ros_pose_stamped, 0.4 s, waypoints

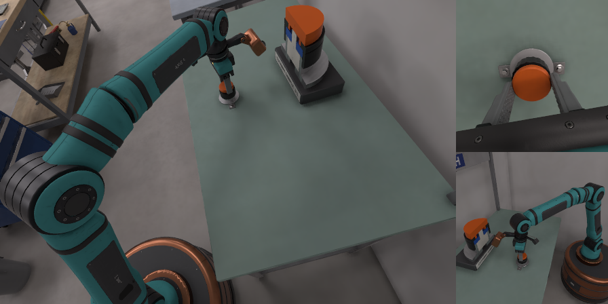R 653 521 65, 0 0 -100, -1 100 0, 52. Base. Camera 530 -109 635, 4 53 -84, 91 -36 -19
pose: {position: {x: 0.6528, y: 0.5206, z: 0.0650}, orientation: {x: 0.007, y: -1.000, z: 0.000, w: 0.001}}
gripper: {position: 0.0523}
base: {forward: 0.0000, left: 0.0000, turn_left: 0.000}

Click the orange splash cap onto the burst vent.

pose: {position: {x: 0.6530, y: 0.5203, z: 0.0614}, orientation: {x: 0.007, y: -1.000, z: 0.000, w: 0.001}}
gripper: {position: 0.0426}
base: {forward: 0.0001, left: 0.0000, turn_left: 0.000}
